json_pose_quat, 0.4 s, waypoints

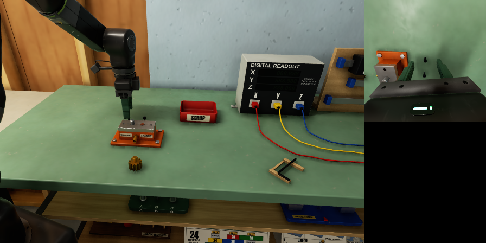R 547 -32 47, 0 0 -100, 91 42 0, 60. Camera -69 -455 415, 82 30 -49, 35 -94 2
{"arm": {"position": [0.547, -0.032, 0.047], "rotation": [0.001, 0.538, 0.843, 0.002], "gripper": 0.060}}

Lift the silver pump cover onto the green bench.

{"arm": {"position": [0.527, -0.055, 0.087], "rotation": [0.001, 0.558, 0.830, 0.002], "gripper": 0.061}}
